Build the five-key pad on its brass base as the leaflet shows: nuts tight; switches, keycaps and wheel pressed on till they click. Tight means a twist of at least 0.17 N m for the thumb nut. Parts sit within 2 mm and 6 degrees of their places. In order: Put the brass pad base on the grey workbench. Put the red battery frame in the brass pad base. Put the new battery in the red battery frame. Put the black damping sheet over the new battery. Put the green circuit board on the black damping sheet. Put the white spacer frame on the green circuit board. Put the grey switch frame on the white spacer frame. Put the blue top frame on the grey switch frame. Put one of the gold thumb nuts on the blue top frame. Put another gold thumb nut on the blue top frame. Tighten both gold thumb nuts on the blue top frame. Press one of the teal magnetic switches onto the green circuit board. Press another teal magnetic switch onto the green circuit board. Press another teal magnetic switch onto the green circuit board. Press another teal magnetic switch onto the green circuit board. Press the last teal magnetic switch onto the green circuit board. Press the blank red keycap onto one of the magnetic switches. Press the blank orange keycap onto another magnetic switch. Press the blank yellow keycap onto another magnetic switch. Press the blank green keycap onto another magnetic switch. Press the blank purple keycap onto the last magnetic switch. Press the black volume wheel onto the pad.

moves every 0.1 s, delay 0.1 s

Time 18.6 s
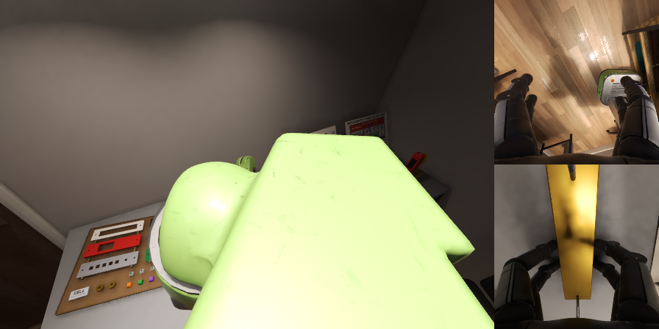C540 R497712419500600500521500402050t518466646i518532646m482533646r482466646e494619348 L382662100500600500508500600126t518574647i518426647m482426647r482574647e439627144 E415540

Rr500539485
R500498499
R500497499
R501494499
R501491499
R501486500
R501481501
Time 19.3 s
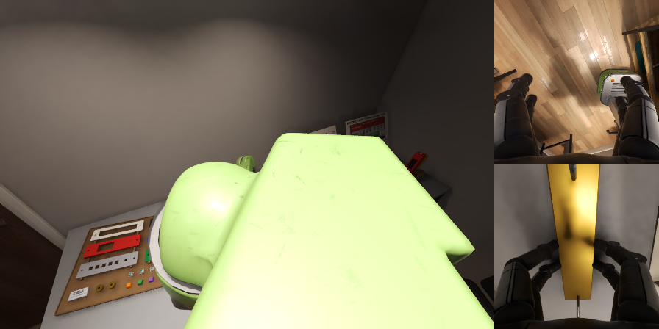C540 R497712418500600499521499402049t518467646i518532646m482533646r482467646e494620346 L382661100500600500508500600126t518574647i518426647m482426647r482574647e439627143 E415540

R501481500
R501484499
R501484499
hold
hold
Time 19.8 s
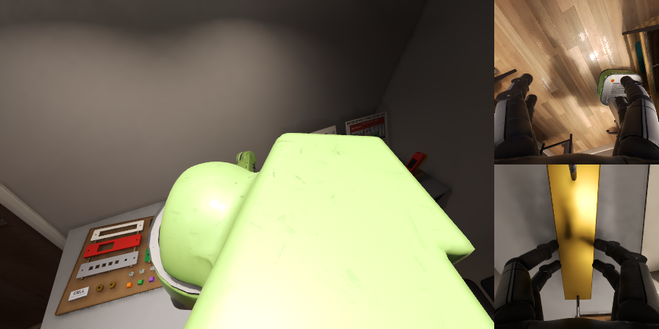C540 R497705419500600500521500402049t518467646i518532646m482533646r482467646e494621344 L382662100500600500508500600126t518574647i518426647m482426647r482574647e439627143 E415540

hold
hold
R490491497500499500500
R478488494500498500500
R468485492501497500500
